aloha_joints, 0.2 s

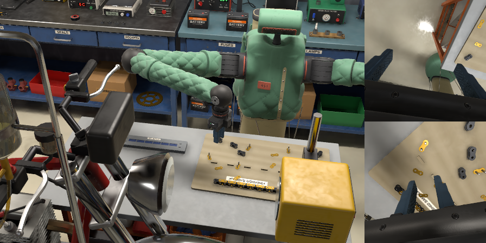R joints 122 53 -105 114 -69 92 -2, 675 -244 149, 0 -1 -100, -88 48 0, 32. L joints 115 66 -83 106 110 -115 46, 647 427 279, 0 0 -100, 0 -100 0, 110. Torso joints 480. Base. Camera 2142 -200 1342, -79 -11 -60, -12 99 -1
[2.016, 1.144, -1.445, 1.848, 1.916, -2.014, 0.795, 1.00, 2.124, 0.924, -1.833, 1.984, -1.207, 1.612, -0.044, 0.29, 0.480, 0.000, 0.000, 0.000]

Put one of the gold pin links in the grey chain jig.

[2.016, 1.143, -1.445, 1.847, 1.917, -2.015, 0.795, 1.00, 2.140, 0.938, -1.869, 1.996, -1.211, 1.593, 0.082, 0.29, 0.479, 0.000, 0.000, 0.000]
